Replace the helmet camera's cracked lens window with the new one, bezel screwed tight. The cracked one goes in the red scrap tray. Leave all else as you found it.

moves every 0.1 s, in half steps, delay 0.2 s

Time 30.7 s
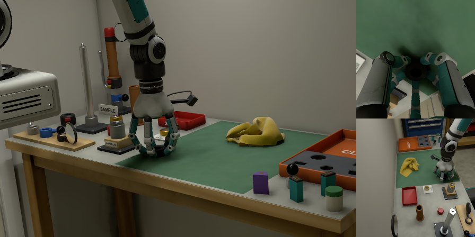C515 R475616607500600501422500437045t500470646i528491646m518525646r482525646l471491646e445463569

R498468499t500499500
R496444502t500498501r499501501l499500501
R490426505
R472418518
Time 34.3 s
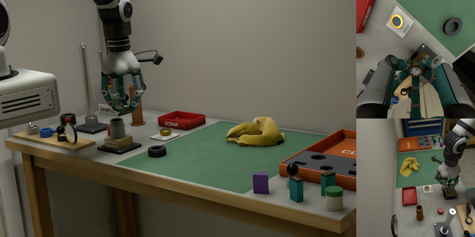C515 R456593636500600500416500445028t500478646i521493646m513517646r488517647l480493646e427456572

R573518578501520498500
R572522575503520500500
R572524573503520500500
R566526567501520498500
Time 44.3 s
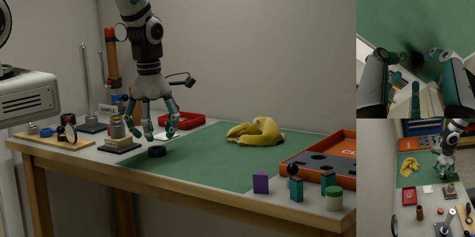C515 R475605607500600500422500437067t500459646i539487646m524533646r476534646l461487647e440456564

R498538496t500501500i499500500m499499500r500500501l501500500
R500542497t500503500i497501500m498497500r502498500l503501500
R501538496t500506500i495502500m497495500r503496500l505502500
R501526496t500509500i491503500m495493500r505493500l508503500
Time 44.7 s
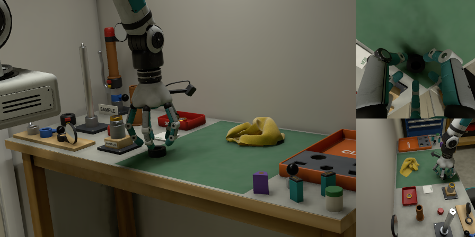C515 R475611607500600500422500437062t500461646i537488646m523531646r477532647l464488646e442459567

R500512497t500511500i489503500m493491500r506491500l510503500
Rt500501499i498501499m498498499r502497499l503501499
Rt500505498i493502497m495493497r505493497l508503497
R500498497t500508496i489504495m492489494r507490494l513504494
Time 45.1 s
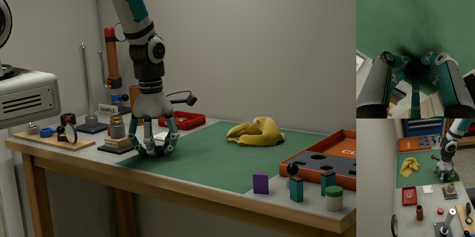C515 R475616607500600500422500437044t500471646i528491646m518524647r482525647l472491647e445463570

Rt500510496i487504494m491488494r508488494l515505493
Rt500509497i488504495r507490495l514504494
R500496497
R500482497
R498466499
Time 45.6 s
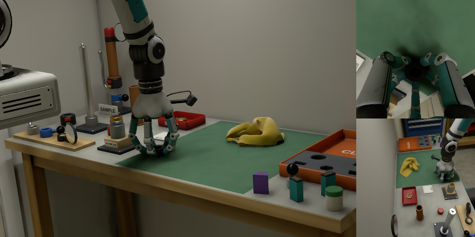C515 R475616607500600500422500437040t500472645i526491645m517523645r483522645l473491646e445463570

R493444502500496500500
R484428507500492500500
R469418521500488500500
R453420533499484502500
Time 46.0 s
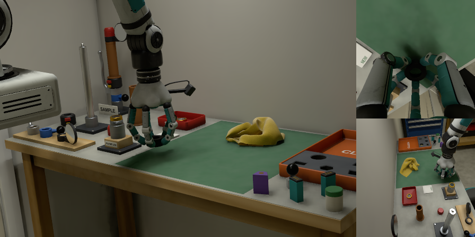C515 R474608608500600500424501436040t500472646i526491645m517523645r483522645l473491646e442459567

R436434547499482502500
R425452554502482501500
R425472557502480501500
R432486552500482500500
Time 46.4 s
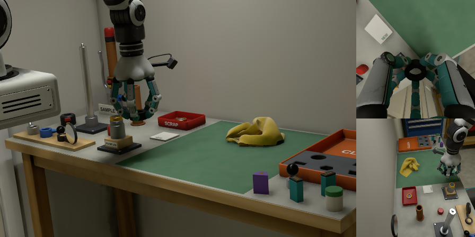C515 R462593616500600500432500427040t500472646i526491645m517523645r483522645l473491646e431450562

R449500538500484500500
R466508524502488501500
R485508508
R496502499502498501500
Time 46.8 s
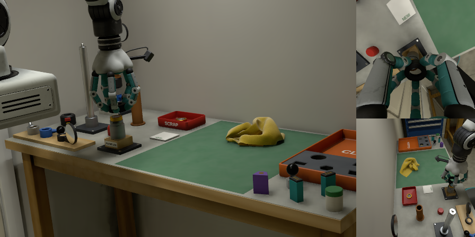C515 R449591626501600500441500419040t500472646i526491645m517523645r483522645l473491646e423450565

R500498497
hold
R500500497
R500510497
R500520497
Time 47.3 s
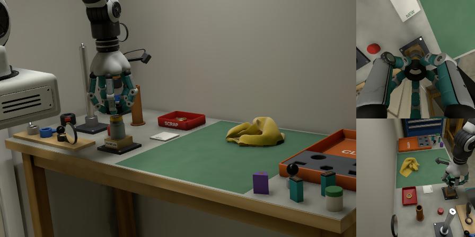C515 R448592627500600501443501418040t500472646i526491645m517523645r483522645l473491646e423450566

R500520497
R500516497
R500512497
R500510497
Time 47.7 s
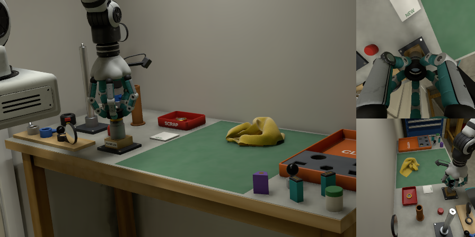C515 R448595627500600501443500418040t500472646i526491645m517523645r483522645l473491646e424452568

Rt500509496r507492496
hold
hold
R500502497499544502500
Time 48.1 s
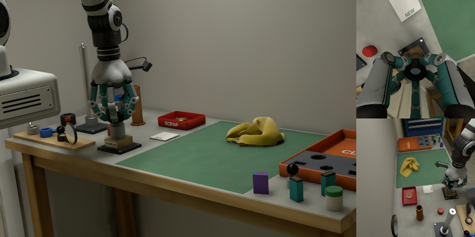C515 R448597627500600501443501418040t500472646i527491645m516523645r484522645l473491646e424453570

R500502497499588502500
R498502496500608500500
R498502496500610500500
R498502496500610500500
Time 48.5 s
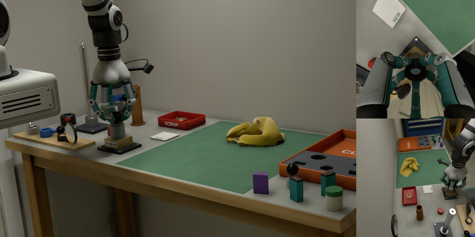C515 R448597627500600500415500447040t500472645i526491645m517523645r484523645l473492645e424453570

R500502497499610502500
R498502496499610502500t500509496i489506495r506491496l514503494
R498502496500610500500
R498502496500610500500
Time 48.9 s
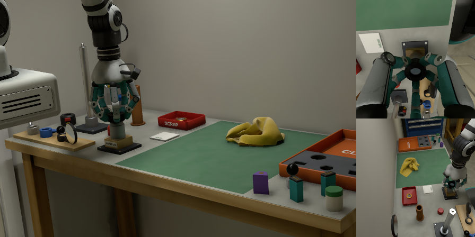C515 R448597627500600500403500524040t500472645i526491645m517523645r484523645l473492645e424453570

R498502496502610501500
R498502496502610501500
R498502496500610500500
R500504497499610502500
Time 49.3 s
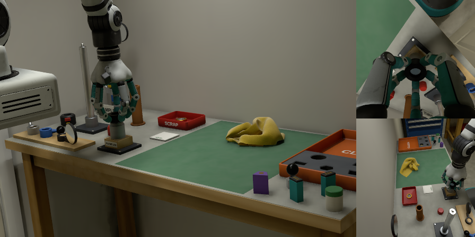C515 R448597627500600501449499586040t500472645i526492645m516523645r484522645l473492646e424453570

R500502497500610503500
R498502496502610501500
R498502496500610500500
R498502496500608500500
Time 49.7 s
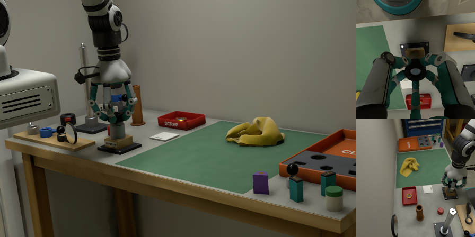C515 R448597627500600501527500596040t500472645i526492645m516523645r484523645l473492645e425453570

R500502497500610500500
R500502497502610501500
R500502497502610501500
R500502497502610501500
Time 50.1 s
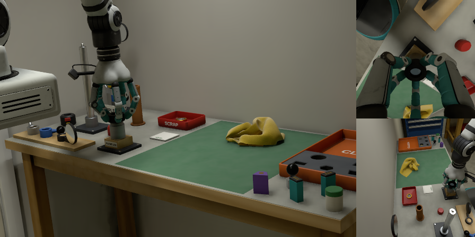C515 R448597627501600500587499548040t500472645i526492645m516523645r484523645l473492645e424453570

R500502497500610500500
R500504497500610500500
R500504497502610501500
R500504497502610501500t500508497i491504496m494490495r505492497l512502495
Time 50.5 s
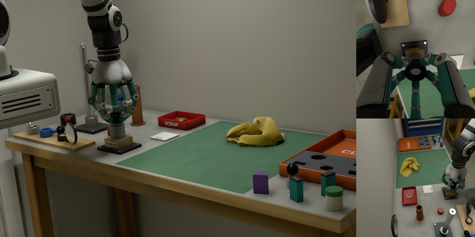C515 R448598627500600500596500471040t500472645i526492645m516523645r484523645l473492645e424453570

R500504497500610500500t500503499i496502499m497496499r502497499l505501499
R498504496500610500500t500499500i501500500m500500501r500501500l500500501
R498504496500610500500m500501500l499500500
R500504497500610500500t500499500r499500500
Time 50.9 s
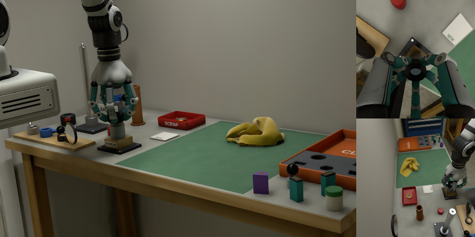C515 R448598627500600500546500411041t500472645i527492645m517524646r484523645l473492646e424454570

R500502497500582500500t500499500i501500500m500501499r499501500l499499499
R500500497502538501500t500498500i502500500m501502500r498502500l498499500
Rt500494500i506499500m504505500r496505500l494497500
R500498497i507498501r496505501l494497501
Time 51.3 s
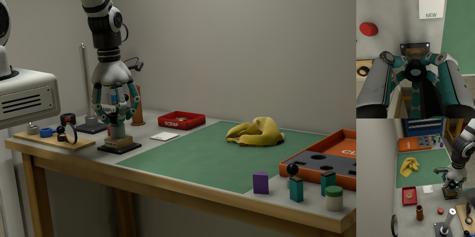C515 R448598627500600500483500402044t500470646i529491645m517525646r483524645l471492646e425454570

Rt500495501
R500496497500496500500m502502501r498502501
R500496497500460500500t500498501
R500496497501420498500r499501500
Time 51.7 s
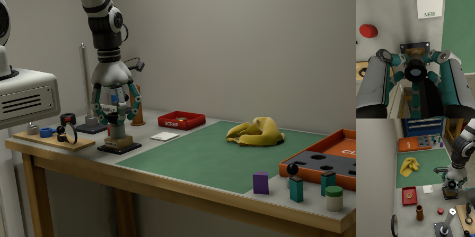C515 R448598627500600500482500402056t500464646i535489646m521529646r479529646l465489646e425454570

R500498497501398498500
R500498497500392500500
R500498497500390500500
R501498498500392500500
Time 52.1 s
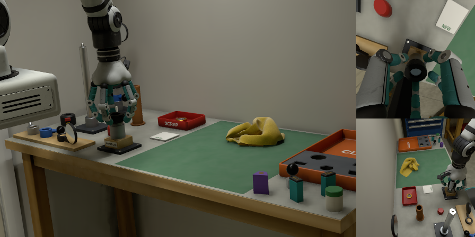C515 R448598627500600500539500408059t500463647i536489646m522530647r478530646l465489647e424454570

R500498497500392500500
R500498497500392500500
R500496497500392500500
R500496497501392498500
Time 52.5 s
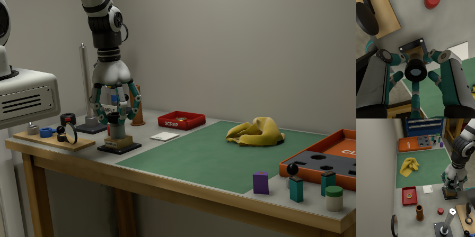C515 R448598627500600500593500464059t500463647i536489646m522530647r478530646l465489647e425454570

R500496497501392498500
R500498497500392500500
R500498497500392500500
R500498497500392500500
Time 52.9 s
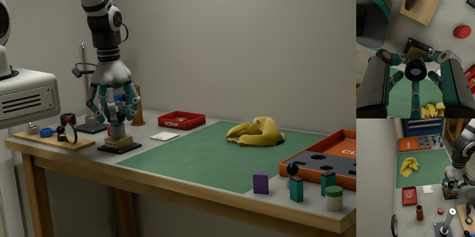C515 R448598627501600501591499541059t500463647i536489646m522530647r478530646l465489647e424453570

R500498497500392500500
R500498497500392500500
R500498497500392500500
R500496497500392500500
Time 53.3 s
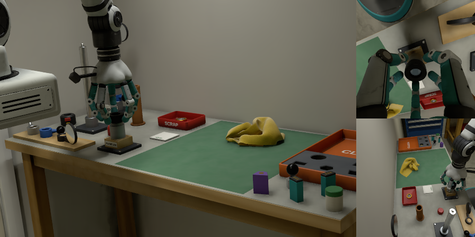C515 R448598627500600500534500594059t500463647i536489646m522530647r478530646l465489647e424453570

R500496497501392498500
R501498498501390498500
R500498497500390500500
R500498497498392499500
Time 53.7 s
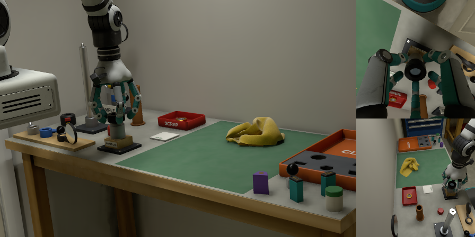C515 R448597627500600501457499590059t500463647i536489646m522530647r478530646l465489647e424453570

R500496497501392498500
R500496497500392500500
R500498497500392500500
R500498497500392500500
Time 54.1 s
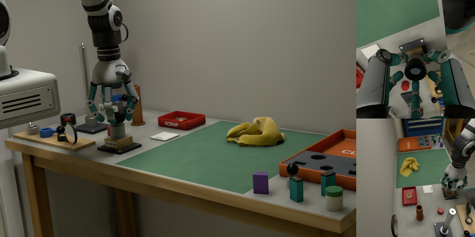C515 R448597627500600501405500531059t500463647i536489646m522530647r478530646l465489647e424453570

R500498497501392498500t500501500
R500498497501392498500t500504500i497501500m498497500r502497500l504501500
R500498497500392500500t500507500i494502500m496494500r504495500l507502500
R500498497500416500500t500510500i490503500m494491500r506492500l510503500
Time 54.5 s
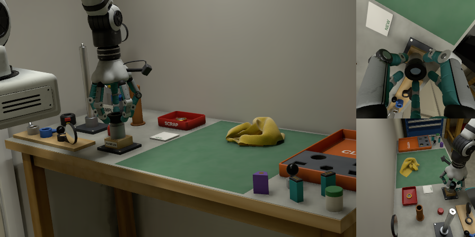C515 R448597627500600500411500454059t500463647i536489646m522530647r478530646l465489647e424453570

R500498497500458500500t500505500i491503500m497496500r503496500l505502500
Rt500505500i495501500m497495500r503496500l505502500
Rt500502499i499500500m498498499r501499500l502501499
Rt500506497i494502497m495493496r504494497l508503496
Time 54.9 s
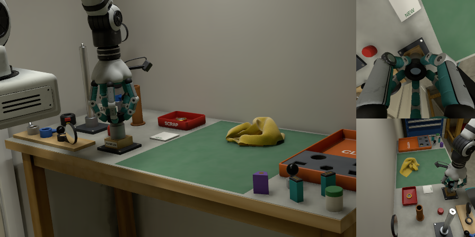C515 R448597627500600500443500418044t500471647i528491647m518524647r483524647l472491647e424453570

R500498497500524500500t500510495i488504494m492488493r507490494l514505493
R500498497500566500500t500512495i485505493m490486492r509487493l516506492
R500496497500596500500r508488494l516505493
R500496497502608501500l516504493
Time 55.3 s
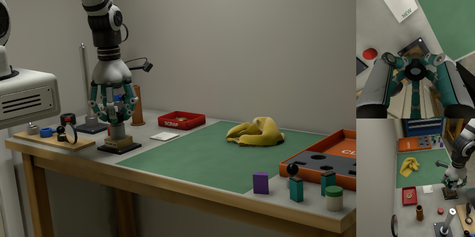C515 R448597627500600500433500426040t500472646i527491646m517523646r484523646l473492646e424453570

R500496497502610501500i487505494
R500496497500608500500
R500496497500608500500
R500496497500608500500
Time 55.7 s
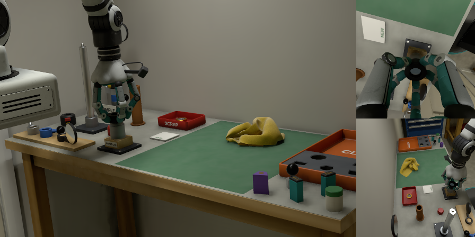C515 R448597627500600501400500495040t500472646i526491646m517523646r484523646l473492646e425453570

R500496497500608500500
R500496497500608500500
R500496497500610500500
R500498497502610501500
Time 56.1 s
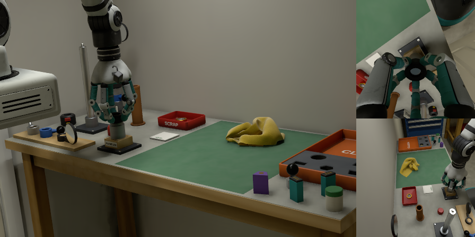C515 R448597627500600500426500567040t500472646i526491646m516523646r484523646l473492646e424453570

R500498497502608501500r507488494l516503493
R500496497500608500500
R500496497500608500500
R500496497500608500500
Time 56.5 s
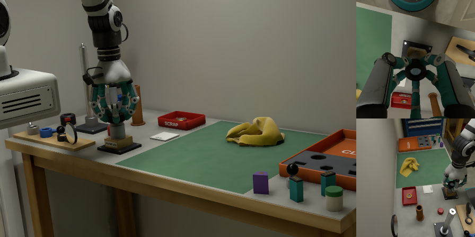C515 R448598627500600500497500600040t500472646i526491646m516523646r484523646l473492646e424453570

R500496497502608501500
R500496497502610501500
R500496497500610500500
R500496497500608500500
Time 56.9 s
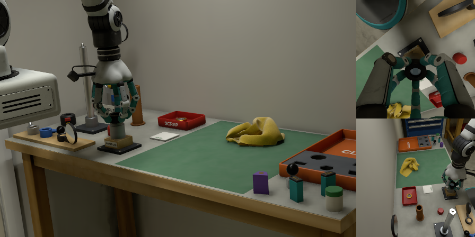C515 R448598627500600500569500572040t500472646i526491646m516523646r484523646l473492646e424453570

R500496497500608500500
R500496497500608500500i487506493m491486493r507488494l516502493
R500496497500608500500
R500496497500608500500
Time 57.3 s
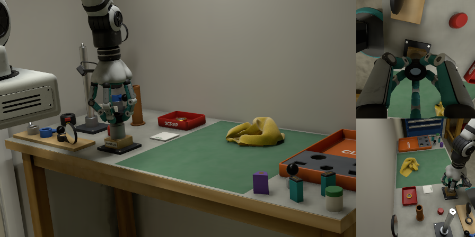C515 R448598627500600500600500500040t500472646i526491646m516523646r484523646l473492646e424453570

R500496497501610498500
R498496496501610498500t500507497i492504496m495492496r504493496l510502496
R498496496502608501500t500501500i499501500m499499500r501499500l502500500
R500496497502608501500t500499500i501500500m500501500r500501500l499500500
